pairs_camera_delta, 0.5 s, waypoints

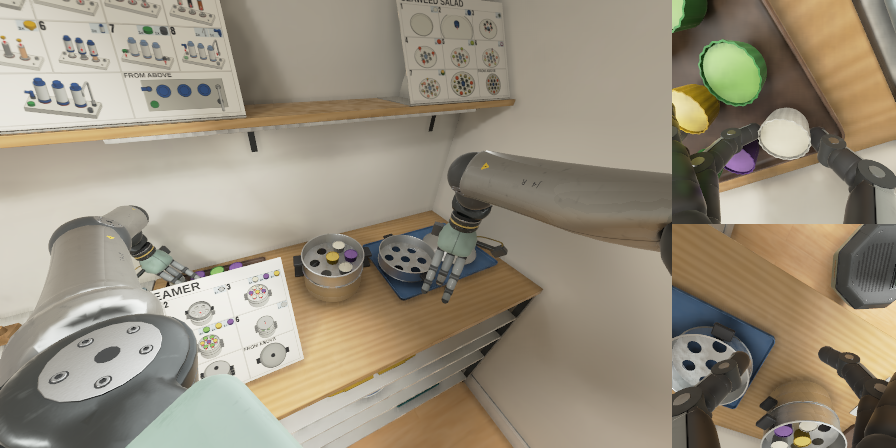R 286 122 591, 0 81 59, -56 48 -67, 65, tips 0 -42 145, 23 102 129, 0 40 147, -23 102 129. L -581 208 816, 21 75 63, -93 -5 36, 42, tips 0 32 145, 23 -97 134, 0 -28 146, -23 -95 136. Base. Head 36 35. Camera 682, 0 -81 -58

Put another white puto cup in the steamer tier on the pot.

R: position x=+0 y=+0 z=+0 rotation rx=+0.0 ry=+0.0 rz=+0.0 grip=+1 thumb thumb_x=+0 thumb_y=+0 thumb_z=+0 index index_x=+0 index_y=+0 index_z=+1 middle middle_x=+0 middle_y=+0 middle_z=+0 ring ring_x=+0 ring_y=+0 ring_z=+1 | L: position x=+0 y=-10 z=-7 grip=-15 thumb thumb_x=+0 thumb_y=-4 thumb_z=-1 index index_x=+0 index_y=+5 index_z=+3 middle middle_x=+0 middle_y=+6 middle_z=-1 ring ring_x=+0 ring_y=+6 ring_z=+3 | base forward=+0 left=+0 turn_left=+0.0 | head pan=-1.0 tilt=+0.0
